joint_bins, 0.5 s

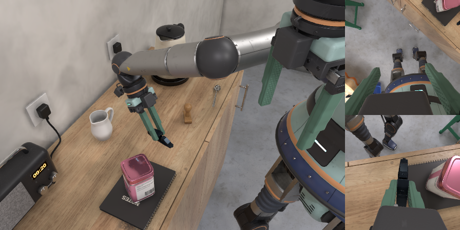R joints 99 -16 119 79 76 95 2, 434 -283 142, -25 43 -87, 87 50 0, 18. L joints 133 18 -86 84 -50 109 -106, 346 54 491, 0 0 -100, 0 -100 0, 80. Torso joints 412. Camera 591 263 764, -25 -68 -69, -94 35 0

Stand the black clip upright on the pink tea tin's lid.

136 125 131 81 156 129 232 34 128 128 128 129 128 127 128 255 129
